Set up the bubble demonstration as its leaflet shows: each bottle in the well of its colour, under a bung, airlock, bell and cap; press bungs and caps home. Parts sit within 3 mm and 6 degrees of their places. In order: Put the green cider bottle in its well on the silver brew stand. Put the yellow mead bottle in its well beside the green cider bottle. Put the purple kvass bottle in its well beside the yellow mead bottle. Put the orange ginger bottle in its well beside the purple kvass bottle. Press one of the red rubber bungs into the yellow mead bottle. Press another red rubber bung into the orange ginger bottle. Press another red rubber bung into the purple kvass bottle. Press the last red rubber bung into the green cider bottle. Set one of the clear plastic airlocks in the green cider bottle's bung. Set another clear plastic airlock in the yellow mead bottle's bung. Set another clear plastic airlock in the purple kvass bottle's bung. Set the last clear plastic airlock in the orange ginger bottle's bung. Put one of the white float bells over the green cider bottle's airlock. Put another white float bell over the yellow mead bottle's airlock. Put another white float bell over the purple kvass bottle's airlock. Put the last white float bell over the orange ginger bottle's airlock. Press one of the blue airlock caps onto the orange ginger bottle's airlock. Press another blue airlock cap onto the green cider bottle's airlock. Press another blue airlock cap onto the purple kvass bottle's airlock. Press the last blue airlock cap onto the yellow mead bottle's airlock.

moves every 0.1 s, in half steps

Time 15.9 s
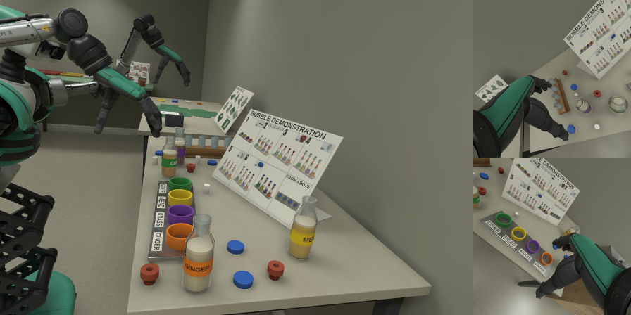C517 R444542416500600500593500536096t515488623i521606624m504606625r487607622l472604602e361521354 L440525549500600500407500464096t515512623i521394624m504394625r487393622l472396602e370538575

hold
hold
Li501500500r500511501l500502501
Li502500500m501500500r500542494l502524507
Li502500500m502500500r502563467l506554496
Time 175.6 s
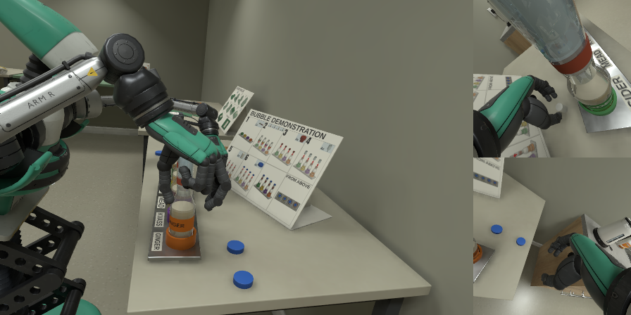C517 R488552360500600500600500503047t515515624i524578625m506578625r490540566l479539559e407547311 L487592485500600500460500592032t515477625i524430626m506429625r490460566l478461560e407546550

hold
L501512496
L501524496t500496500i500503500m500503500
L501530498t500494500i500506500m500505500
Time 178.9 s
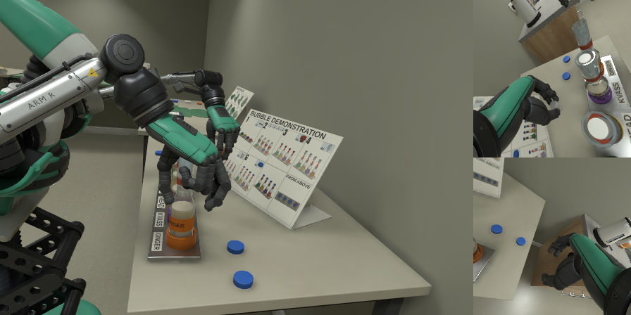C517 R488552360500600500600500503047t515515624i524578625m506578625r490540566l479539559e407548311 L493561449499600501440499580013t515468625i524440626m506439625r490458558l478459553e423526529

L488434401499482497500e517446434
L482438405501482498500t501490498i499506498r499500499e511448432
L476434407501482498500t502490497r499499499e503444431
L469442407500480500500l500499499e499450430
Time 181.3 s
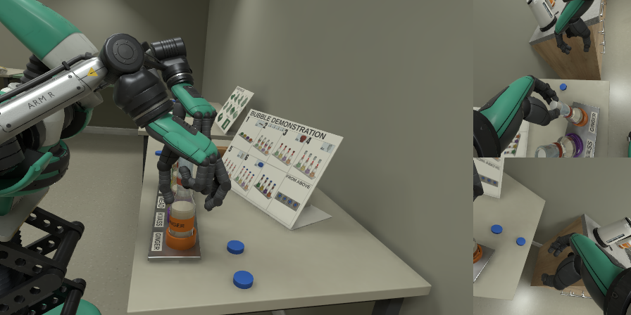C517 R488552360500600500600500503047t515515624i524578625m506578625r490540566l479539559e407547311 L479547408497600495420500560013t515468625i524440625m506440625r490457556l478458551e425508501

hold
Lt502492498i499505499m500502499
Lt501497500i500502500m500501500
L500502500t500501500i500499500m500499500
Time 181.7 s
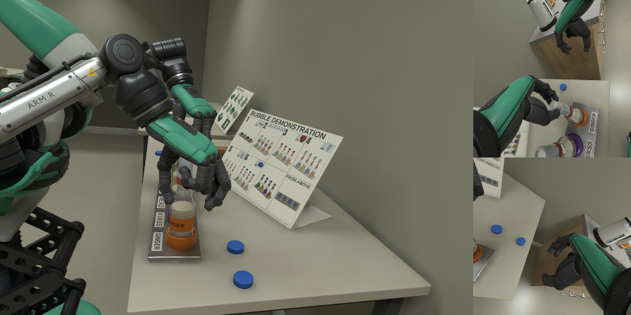C517 R488552360500600500600500503047t515515624i524578625m506578625r490540566l479539559e407547311 L479547407497600496420500560014t515469625i524440626m506439625r490457556l478458551e425508501

Lt500501500m500499500
R502500501t500497500i499503500m500503500 Lt500502500i500498500m500498500
R517510512t500496500i499504500m500504500 Lt500502499i500497499m500497500
R531524526i500504500 L499498502t500505499i500494499m500493500r500501501l500501501
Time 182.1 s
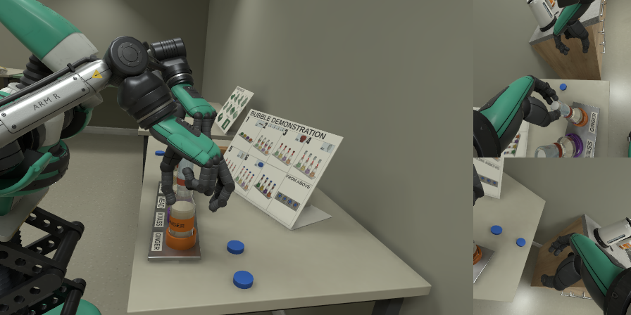C517 R490554361500600500600500503053t515513624i523581625m506581625r490540566l479539559e408547311 L479547407497600496420500560019t515471624i524437625m506437625r490457556l478458551e425508501

R544548539i500502500 L506478513500498500500t500507500i500492500m500489501r500500503l500500503
R551568543500498500500 L515460531500494500500t500502500i500497500m500496500r500501504l500501504
R552580544 L526466564500490500500t500505500i500495500m500495500r500501503l501502506e484490533
R552584544 L533488592500488500500t501509500i500490500m500492500r500503504l501502504
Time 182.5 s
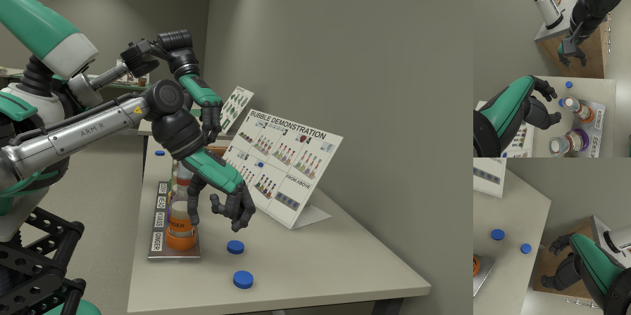C517 R499566369499600500600501504055t515512624i524582625m506582625r490540566l479539559e415547313 L482542414497600496418500557031t514476624i524431625m506430625r490458560l478460556e424507504

R551586543501498498500 L535506606503486499500t501513500i500487500m500488500r500502504l501500502
R551588543 L531518606502486501500r500501505l500500502
R550588539501498498500 L526524607502486501500t500505500r500500502e479514567
R547586536 L520528611502486501500r500500502e471514570
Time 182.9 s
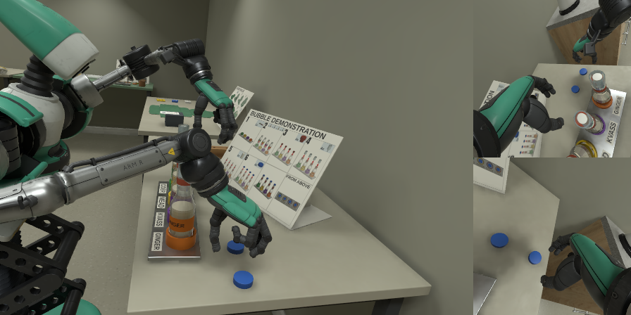C517 R510584377499600500600501505055t515512624i524582625m506582625r490540566l479539559e424548316 L489545435497600496412500548055t515488624i524419625m506418625r490460565l478460559e420510518

R536578530 L515528613503486499500l501501501e467516569
R526568522 L511528614503486499500e466520567
R515542512 L508526611502486501500e463522563
R506516502501498498500 L505526608502486501500e462522559
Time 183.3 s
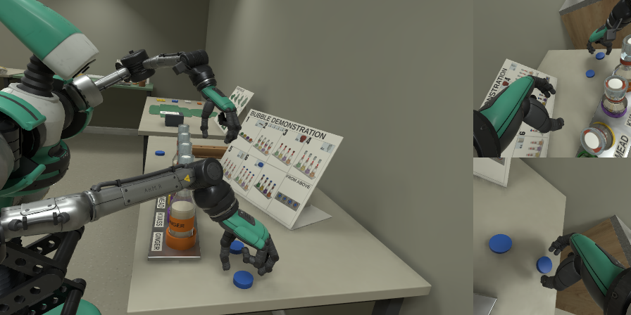C517 R516597382499600501600501506055t515512624i524582625m506582625r490540566l479539559e430550319 L492551459499600497408500539056t515489624i524418625m506418625r490460566l479461560e413514532

L498530608502486501500e459524558
L493528606503486499500e456524554
L488532606502486501500e452528553
L488530606502486501500e449526548
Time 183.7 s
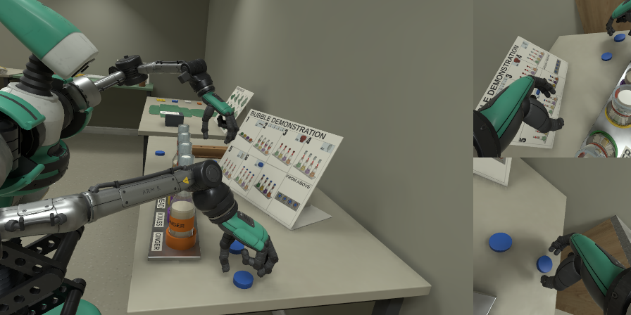C517 R516598381500600501600500507055t515512624i524582625m506582625r490540566l479539559e429550319 L491558483499600497404500529056t515489624i524418625m506418625r490460566l479461560e404519544

L488528606502486501500
L488524606502486501500
L488524606502486501500
L489526609502486501500e451528531
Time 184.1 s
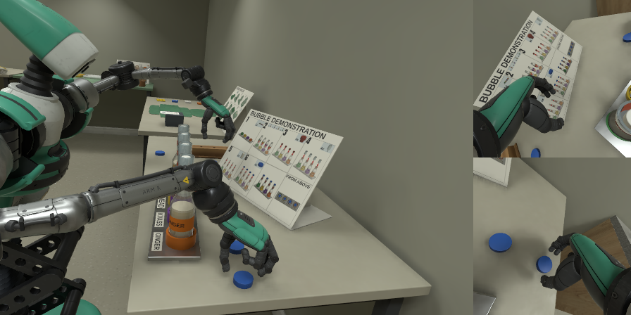C517 R516598381500600501600500507055t515512624i524582625m506582625r490540566l479539559e429550319 L489562502499600498402500520056t515489624i524418625m506418625r490460566l479461560e394526553

L488526608502486501500e450524527
L486526605503486499500e453526524
L486524605503486499500e459526520
L488524608502486501500e462526516
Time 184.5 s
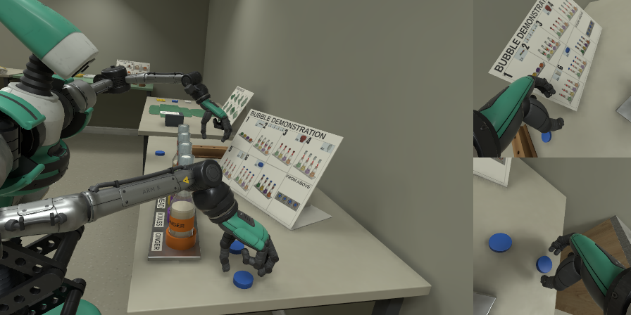C517 R516598381500600501600500507055t515512624i524582625m506582625r490540566l479539559e429550319 L487569527500600499400500509056t515489624i524418625m506418625r490460566l479461560e385531558

L489528609502486501500e470524513
L492532607502486501500e471522511
L494542602503486499500
L495556594503486499500
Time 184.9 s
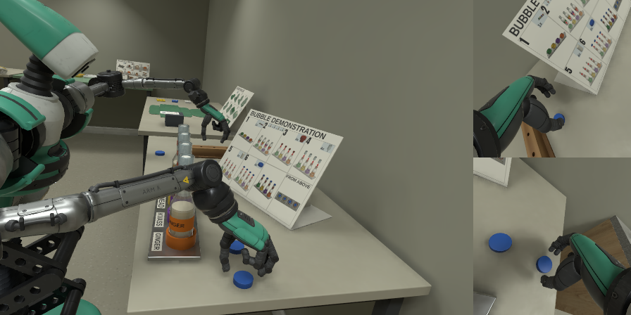C517 R516598381500600501600500507055t515512624i524582625m506582625r490540566l479539559e429550319 L486575546500600499400500501056t515489624i524418625m506418625r490460566l479461560e379536561

L498574580503490499500
L499588563500492500500
L501588540
L503574522
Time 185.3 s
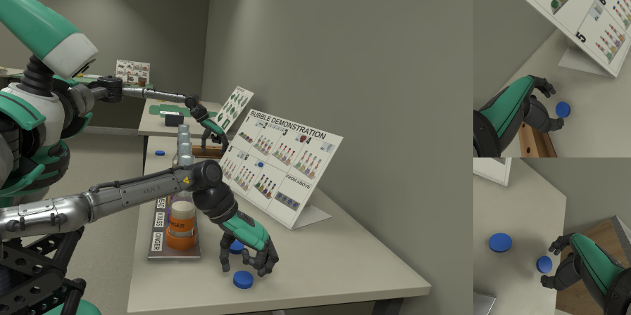C517 R516598382500600501600500507055t515512624i524582625m506582625r490540566l479539559e429550319 L486593560500600500400500495056t515489624i524418625m506418625r490460566l479461560e377541562

L501544509503498499500
L501518503
hold
hold
hold
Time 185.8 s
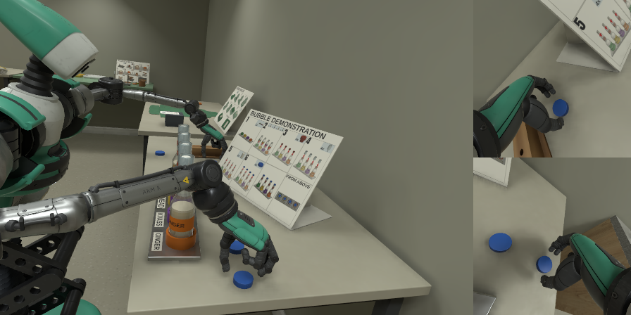C517 R516598381500600501600500507055t515512624i524582625m506582625r490540566l479539559e429550319 L486598561500600501400500494056t515489624i524418625m506418625r490460566l479461560e378543562

R503512503
R505524504t500504500i500497500m500498500
R506528502t500506500i500495500m500496500
R503522499i500495500
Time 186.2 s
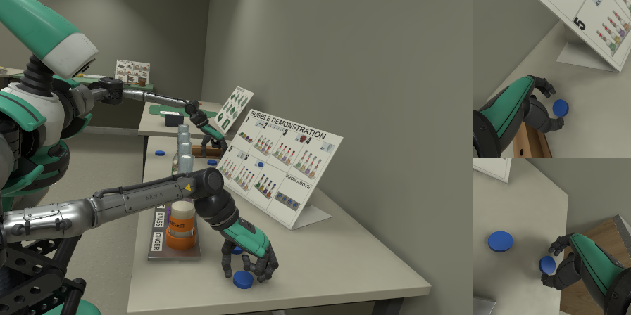C517 R517601382500600501600500507050t515515624i524579625m506580625r490540566l479539559e430551320 L486598561500600501400500494056t515489624i524418625m506418625r490460566l479461560e378543562

R500514500t500504500i500495500m500496500
R500506500t500504500i500495500m500496500
Ri500495500m500496500
Rt500503500i500495500m500496500
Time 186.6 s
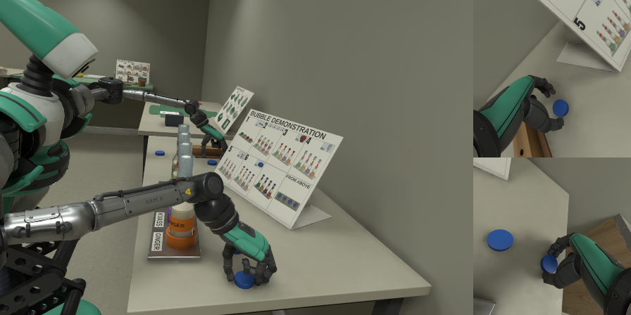C517 R517603382500600501600500507039t515519624i524573625m506574625r490540566l479539559e430552320 L486597561500600501400500494056t515489624i524418625m506418625r490460566l479461560e378543562

Rt500504500i500495500m500496501
Rt500499500i500501500m500496501
Rt500501500i500499500m501500500
Rt501511498i499494498m500497498r500500498l500500499
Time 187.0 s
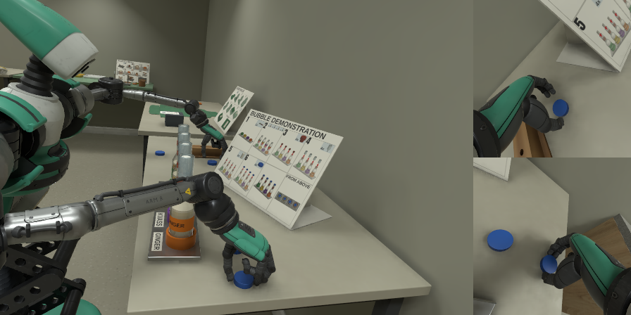C517 R517603382500600501600500507038t515519624i524572626m506572626r490540566l479539559e430552320 L486597561500600501400500494056t515489624i524418625m506418625r490460566l479461560e378543562

Rt502521496i499489498m500493497r500500497l500500497
Rt502519496i499491498r500500497
R498490499i499490498m500492498r500500497l501500497
R498480499t502518496m500491498r500500497
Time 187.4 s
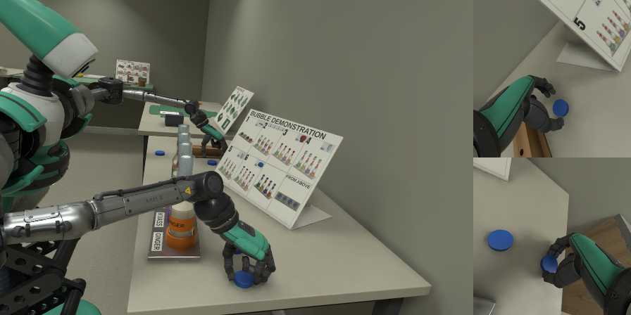C517 R517602382500600501600500507035t515521624i524570625m506572625r490540562l479539556e430552320 L486598561500600501400500494056t515489624i524418625m506418625r490460566l479461560e378543562

R498466499t502519496i499489498r500500497l501501498
R500460500t502520495r500500497l500500498
R498470499l500500498
Rt502521495i498489497m500491497r500501497l500500498
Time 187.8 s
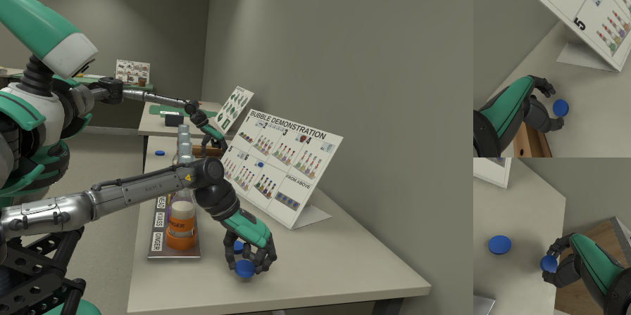C517 R516596382500600501600500507034t515521624i525570626m506571625r491540559l479540553e430551320 L486597561500600501400500494056t515489624i524418625m506418625r490460566l479461560e378543562

Rl500501498
Rt502522494
R500494500t502523494m499490497r499501499l500501499
R500466500i498488497l500501499
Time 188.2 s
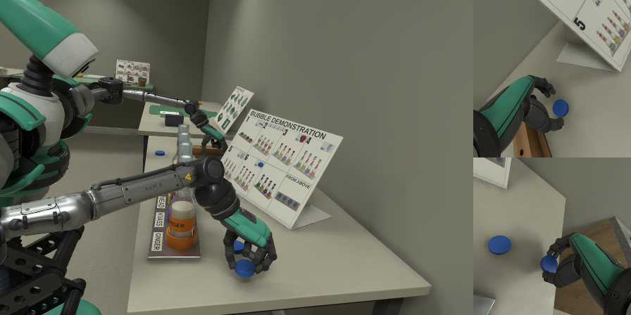C517 R516595382500600501600500507034t515522624i524570625m506571625r490541557l478541551e430550320 L486598561500600501400500494056t515489624i524418625m506418625r490460566l479461560e378543562

R497436501r499501499e502482501
R488412509t502524493m500489496r500501499
R480402516500498500500i498487497r500502499
R470400525499496502500t503525493
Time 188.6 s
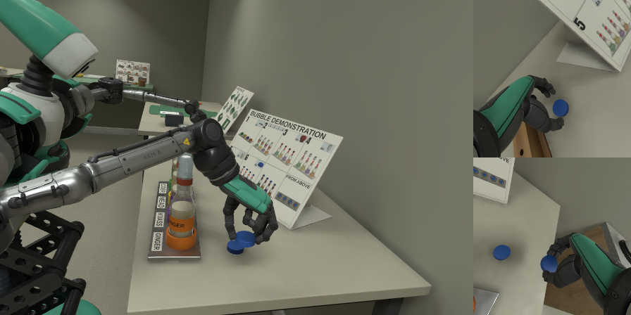C517 R514578384500600501600500507034t515522624i524570626m505571625r490543556l478542551e431547320 L486597561500600501400500494056t515489624i524418625m506418625r490460566l479461560e378543562

R462402529499494502500
R452410534499492502500
R442416537500492500500
R437424541500492500500
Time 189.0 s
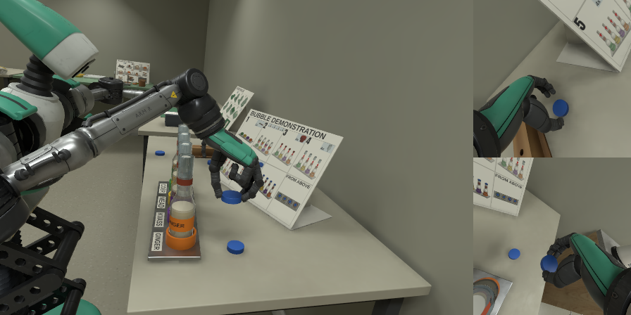C517 R504559391500600500599500512034t515522624i524570626m505571625r490543556l478542551e433543322 L486598561500600501400500494056t515489624i524418625m506418625r490460566l479461560e378543562

R434428543500492500500e513472511
R431428546499490502500e515470518
R428428547499490502500e519466519 Le500492500
R423438549499490502500
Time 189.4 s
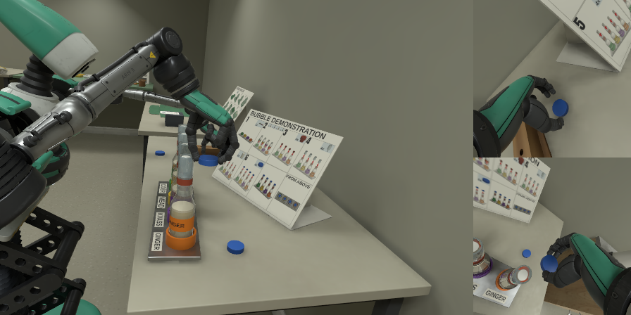C517 R489545401500600500598500519034t515522624i524570626m505571625r490543556l478542551e436537325 L486597561500600501400500494056t515489624i524418625m506418625r490460566l479461560e378542562

R423452549500490500500
R440490538499492502500
R464522523499494502500
R486528510
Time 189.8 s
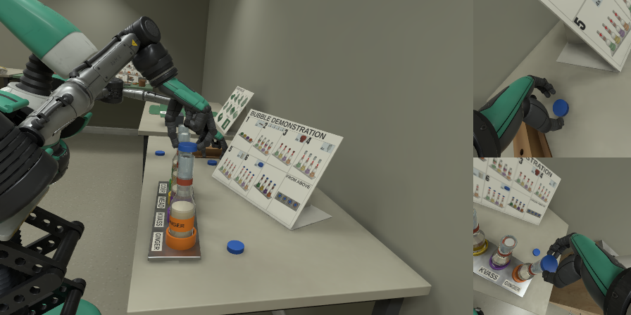C517 R479543407500600499597500523034t515522624i524570626m505571625r490543556l478542551e438534327 L486598561500600501400500494056t515489624i524418625m506418625r490460566l479461560e378542562

R495514502
hold
hold
hold
Rt501525493
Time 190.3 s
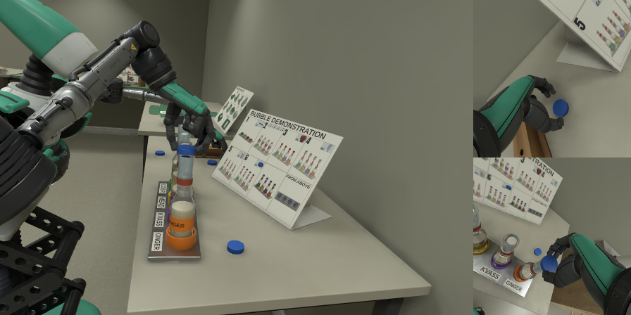C517 R479545408500600500597500524034t515522624i524570626m505571625r490543556l478542551e438535327 L486597561500600501400500494056t515489624i524418625m506418625r490460566l479461560e378542562

Rt502529490i498484495m500486495
R503502499501500503500t503536487i497480494m500483494
R504504499t504537486m500482493
R502510501501500503500t504537486
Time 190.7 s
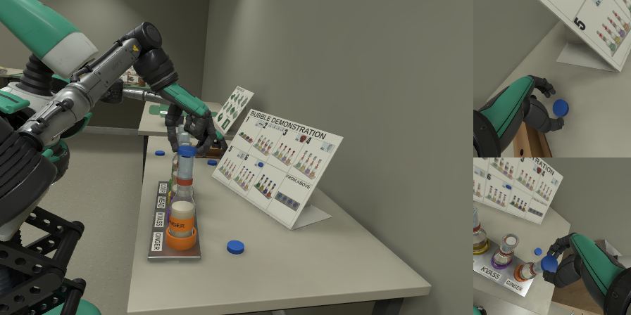C517 R479546408498600500597502524033t514522624i524570625m505571625r490543556l478542551e438535327 L486597561500600501400500494056t515489624i524418625m506418625r490460566l479461560e378542562

R500512500
R500516500
R500518500
R500524500
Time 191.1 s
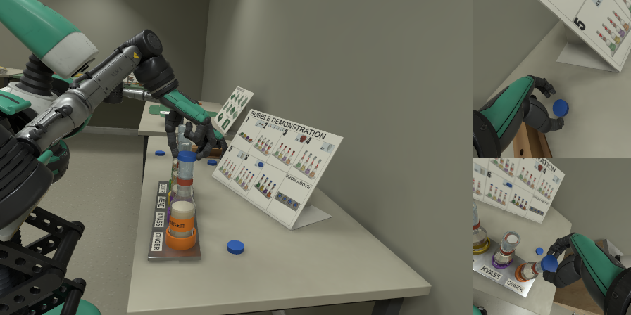C517 R479549408498600501597502524033t514522624i524570625m505571625r490543556l478542551e437537326 L486597561500600501400500494056t515489624i524418625m506418625r490460566l479461560e378542562

R500526500
R500526500
hold
hold
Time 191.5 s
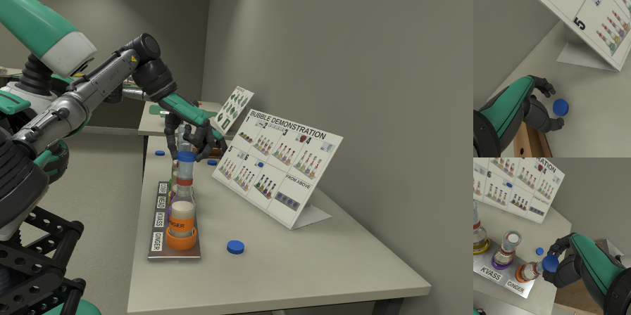C517 R479550408499600501597500524032t515522624i523569625m505570624r490543556l478542551e436537325 L486597561500600501400500494056t515489624i524418625m506418625r490460566l479461560e378542562

R501516498
R501506498
R501494498
R503490499
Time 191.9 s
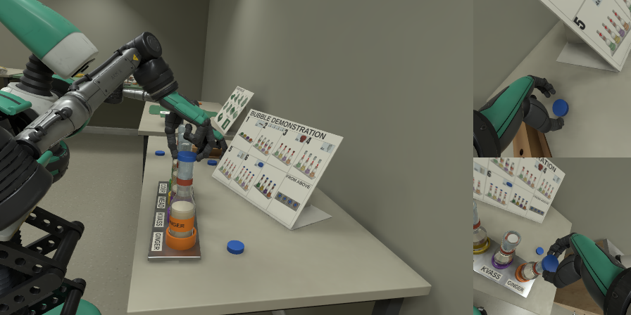C517 R479550408498600501597501524032t515522624i523569625m505570624r490543556l478542551e437537326 L486598561500600501400500494056t515489624i524418625m506418625r490460566l479461560e378542562

R501488498
hold
hold
hold
hold
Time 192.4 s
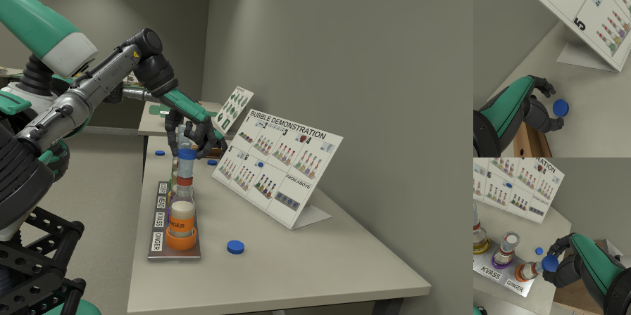C517 R479548408498600501597502524032t515522624i523569625m505571624r490543556l478542551e437537326 L486597561500600501400500494056t515489624i524418625m506418625r490460566l479461560e378542562

R499508502t504534488i498483495m500484495 L499512497
R497514501t502525493i499487497m500489497 L499524497t500497500i500503501m500503500
R497514501t501509498i500496499m500496499 L499528497t500495500i500505500m500505500
Rt500499500i499500500m500500499 L500524500t500495500i500505500m500505500
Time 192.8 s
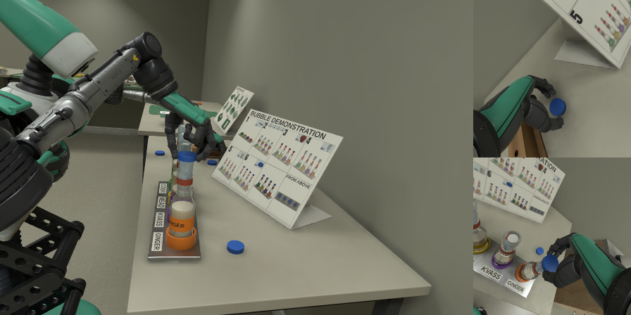C517 R479550408498600501597501524033t515522624i524569625m505571625r490543556l478542551e437537326 L486601561500600501400500494051t515486624i524421625m506420625r490460566l479461560e378543562

Rt500499500i499501500m500501500 L500516500t500496500i500505500m500505500
Rt500499500i499502500m500502500 L501508498t500496500i500504500m500505500
Rt500499500i500502500m500502500 Lt500496500i500505500m500505500
R501496498t500495500i500506500m500506500r500499501l500499501 Lt500496500i500505500m500505500
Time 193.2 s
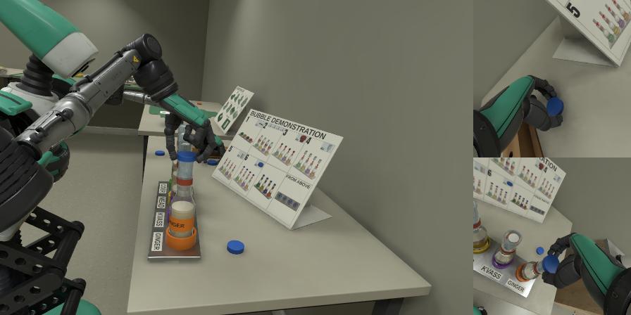C517 R479550408498600500597502524038t515519624i523572625m505573624r490543556l478542551e437537326 L486603561500600501400500494040t515481625i524427625m506427625r490460566l479461560e378543562

R501472496500498500500t500490500i500510500m500511501r500499502 Lt500496500i500504500m500505500
R503450492500494500500t500492500m501508501r500498506l500499504e500480506 Lt500501500i500505500m500499500
R510458482500482500500t500496500i501505500m501503500r500499504 L499500502t500494499i499502500m500502499l500500499
R516486472500470500500r500499507l501499506 Lt501483497i499505499m500507498r500500498l500500498
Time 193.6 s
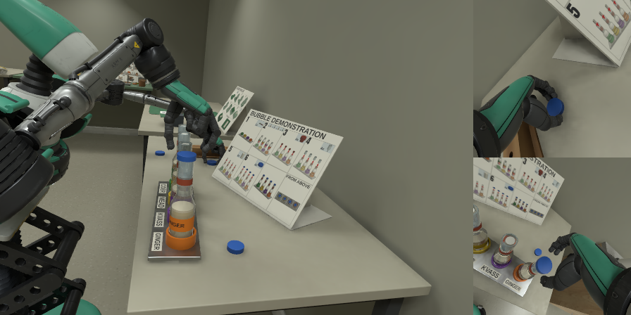C517 R480544407498600500596502527056t515511624i523581625m506582625r490541560l478540554e437535326 L486603560500600501400500494038t515482625i524430626m506428625r490460566l479461560e378543562

R523512466501464498500t500501500r500499505 Lt502475494i498509498m500511497r500500497l501500497
R528526468501464498500r500499503l501499504 L501498498t502478494i499510497r500500497
R535536474500464500500r500500501 L500490500t502477494i499513497m500513496r500500497l501499497
R537542479500462500500m500501500r500500501 L500480500t502477494r500500497
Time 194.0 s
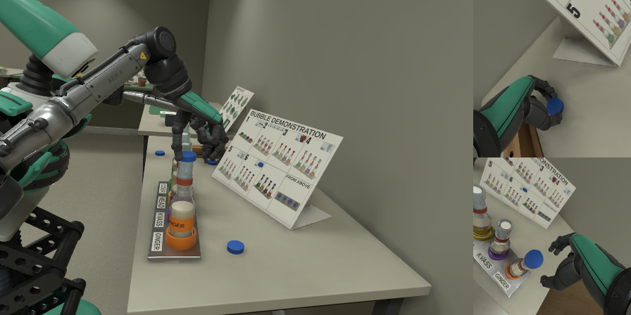C517 R485548400498600500585502552056t515511624i524582626m506582625r490540565l479539559e431540321 L486603561500600501400500494034t515478624i524430625m506429625r490460563l479461556e378543562

R540546489501462498500 L501466503t502476494r500500497l500500498
R540548499503464499500 L502460501r500500497l500500498
R539548509502464501500 L502470501t502475493m499513496l500500498
R539548516500462500500 Lt502474493r500499497l500499498
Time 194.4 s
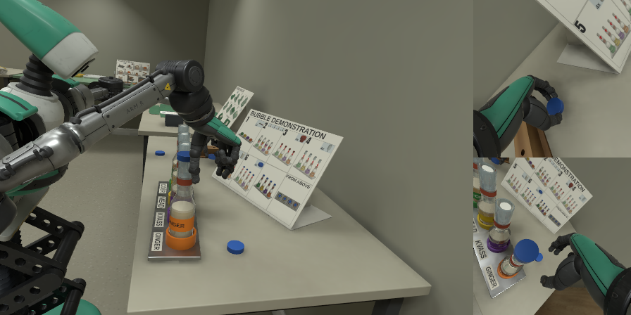C517 R493556399498600500571501571056t515511624i524582626m506583625r490540566l479539560e431544320 L486596561500600501400500494034t515479624i525431626m506429625r490460559l479460554e378542562

R537550521501462498500 Li497513496m499514495l500499498
R534550523501464498500
R533552522501464498500 Lr500499499l500499499
R532554524501464498500e530510523
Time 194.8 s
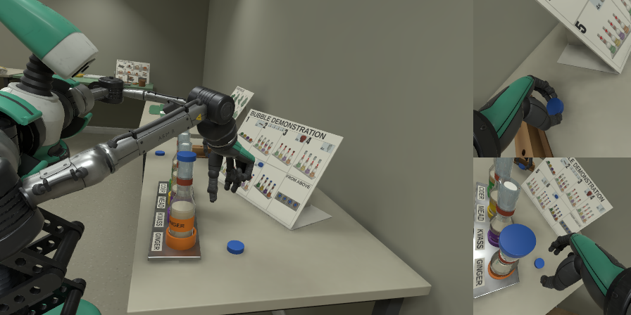C517 R501568404499600500547501588056t515511624i524582626m506583625r490540566l479539560e437546324 L487596561500600501400500494034t515479624i524431625m505430625r490459557l478459552e378542562

R531562526501462498500e534510529
R534568525501464498500 Lm501513496r499498499
R533582520501466498500
R531592515501468498500
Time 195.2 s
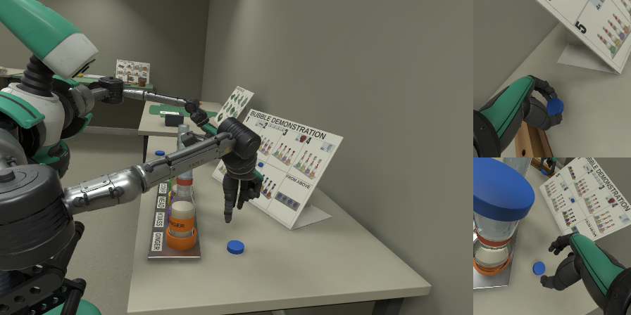C517 R507580408499600500525501597056t515511624i524582626m506583625r490540566l479539560e444550330 L487596561500600501400500494034t515479624i524431625m506430625r490458556l478459551e378542562

R523588508500478500500
R514574503500488500500
R506544500
R502516501501498498500 L498498499
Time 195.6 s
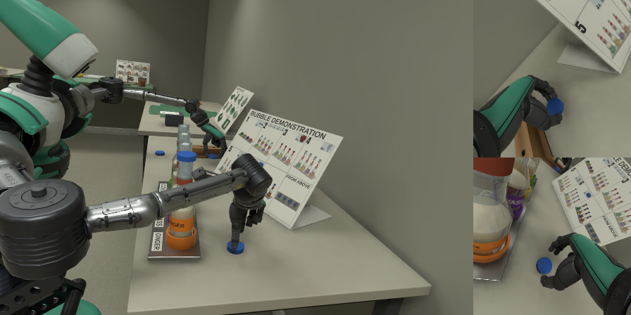C517 R511597410499600500512500599056t515511624i524582626m506583625r490540566l479539560e447555334 L487596561500600501400500494034t515479624i524431625m506430625r490457556l478459551e378542562

hold
hold
hold
L496472488
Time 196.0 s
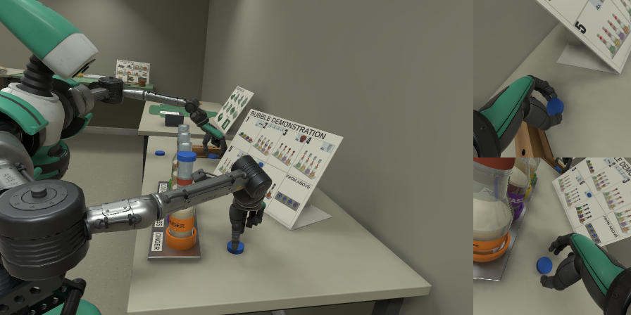C517 R511598410500600500511500599056t515511624i524582626m506583625r490540566l479539560e446555334 L486596561500600501400500494034t515479624i524431625m506430625r490457556l478459551e378542562

L491444471e491482501
L484426448
L480428431
L480432419
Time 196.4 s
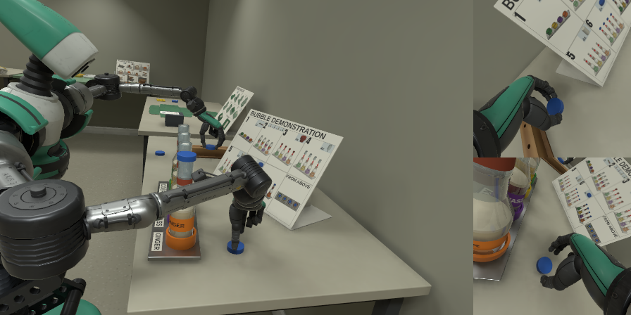C517 R511598410500600500511500599056t515511624i524582626m506583625r490540566l479539560e446555334 L483582550501600501400501494034t515479624i524431625m506430625r490457556l478459551e375539562

L482434413
L481436411
L479438410
L477438409e509468493
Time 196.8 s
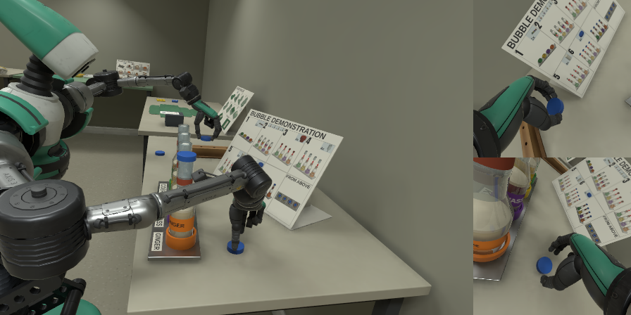C517 R511598410500600500511500599056t515511624i524582626m506583625r490540566l479539560e446555334 L479569531500600501400501494034t515479624i524431625m506430625r490457556l478459551e376536561

L476440411
L478440412
L480442412
L478440412
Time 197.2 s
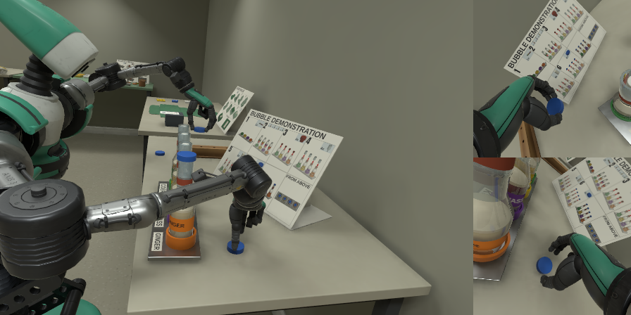C517 R511598410500600500511500599056t515511624i524582626m506583625r490540566l479539560e446555334 L474557514500600501400501494034t515479624i524431625m506430625r490457556l478459551e379529559

L478438412e527452478
L477438409e526448473
L476440407e530446468
L474450406e537458468
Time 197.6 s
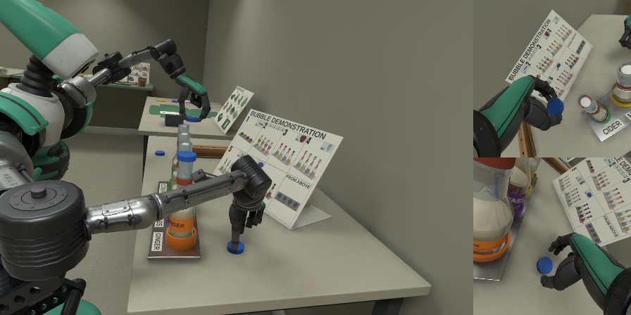C517 R511598410500600500511500599056t515511624i524582626m506583625r490540566l479539560e447555334 L469546497500600501400500494034t515479624i524431625m506430625r490457556l478459551e385519553

L475460409e540468470
L480494429
L489518454
L495522479t501473492
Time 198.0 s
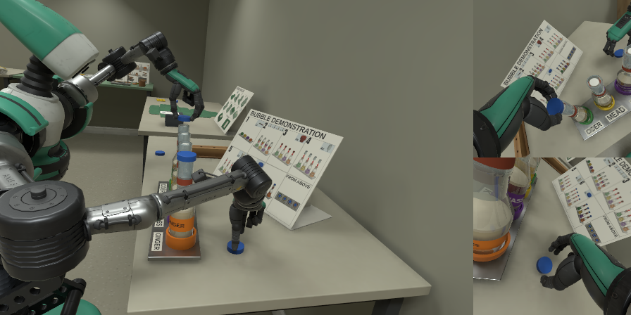C517 R511598410500600500511500599056t515511624i524582626m506583625r490540566l479539560e447555334 L465544482500600501400500494034t515479624i524431625m506430625r490457556l478459551e391514548

L496512492
hold
hold
hold
L503502499497500501500t504464487i498518495m499519492
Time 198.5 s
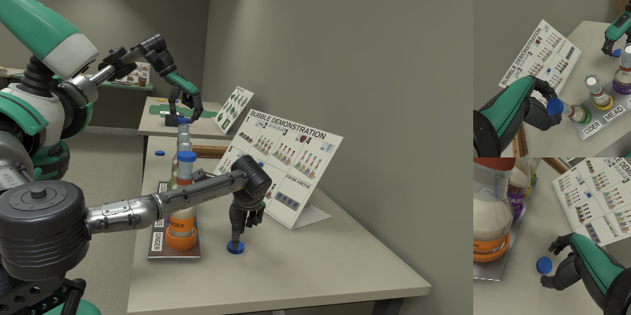C517 R511598410500600500511500599056t515511624i524582626m506583625r490540566l479539560e446555334 L465545482500600501400500494034t514479624i524431625m506429626r490457556l478459551e392514548

L503508497496500501500t504461485i498519494
L503512497m499520491
L501512498
L500514500
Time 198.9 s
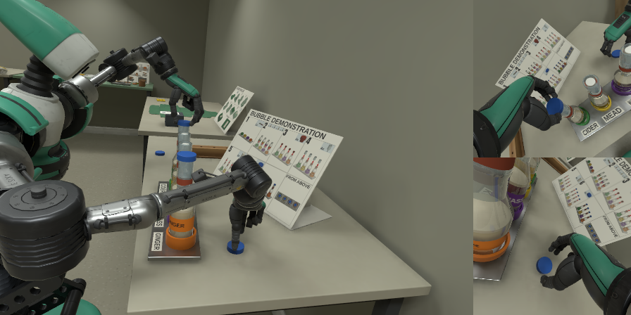C517 R511598410500600500511500599056t515511624i524582626m506583625r490540566l479539560e446555334 L465547481500600499400500494032t515478624i525431625m504430625r490457556l478459551e392515549

L498520499
L498526499
L500528500
L502526501
